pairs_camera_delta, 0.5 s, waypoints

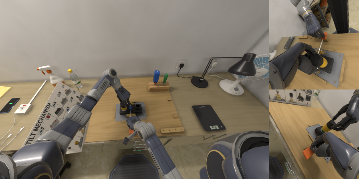R -22 263 667, -2 64 77, -56 -65 52, 0, tips 15 53 120, 23 50 124, 5 43 121, -10 43 56, -22 42 51. L -82 103 720, 0 64 76, -76 -50 42, 40, tips 14 -19 124, 24 -75 126, 5 -74 125, -10 -43 55, -22 -42 51. Base. Head -4 50. Camera 759, 0 -64 -77

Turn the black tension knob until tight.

R: position x=+0 y=+0 z=+0 rotation rx=-0.2 ry=+0.8 rz=-0.4 grip=+1 thumb thumb_x=+1 thumb_y=+1 thumb_z=+0 index index_x=-1 index_y=-2 index_z=-1 middle middle_x=+0 middle_y=+2 middle_z=+1 ring ring_x=+0 ring_y=-1 ring_z=+1 little little_x=+0 little_y=+0 little_z=+0 | L: position x=+0 y=+1 z=+0 rotation rx=+0.0 ry=-0.4 rz=+0.3 grip=+17 thumb thumb_x=+1 thumb_y=+8 thumb_z=+0 index index_x=-1 index_y=-8 index_z=+0 middle middle_x=+1 middle_y=-9 middle_z=+0 ring ring_x=+0 ring_y=+3 ring_z=+8 little little_x=+0 little_y=+3 little_z=+5 | base forward=+0 left=+0 turn_left=+0.0 | head pan=+0.4 tilt=+0.0
